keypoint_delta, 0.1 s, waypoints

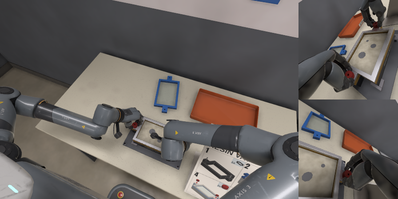R 120 759 260, 0 100 0, 70 0 72, 18, tips 16 29 123, 25 63 124, 6 63 124, -13 42 57. L -95 758 354, 0 100 -1, -82 0 -57, 18, tips 16 -29 123, 25 -63 125, 6 -63 124, -14 -42 57. Base. Camera 1699, -3 83 55, 100 3 0

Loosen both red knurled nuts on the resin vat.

R500499499517500507483500496t502522493i499489496m500489495r500500500 L501500500518499503483499500t503480494i499511496m500510496r500500500 B500500500
